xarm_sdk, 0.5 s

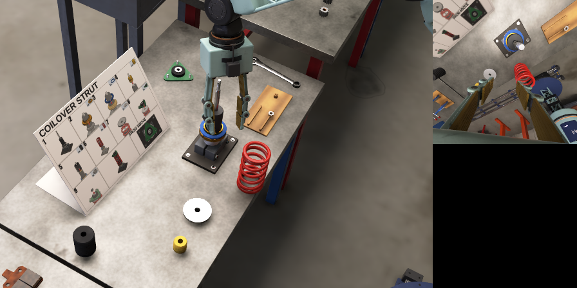R 848 108 262, -21 21 -95, -69 -72 0, 70. Camera 431 1146 1520, 25 -59 -77, -87 -48 9
arm.set_servo_cartesian([848.1, 107.9, 261.9, -179.7, 17.4, -43.5])
arm.set_gripper_position(337)

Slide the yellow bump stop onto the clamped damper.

arm.set_servo_cartesian([812.1, 224.4, 228.6, -179.8, 11.0, -43.2])
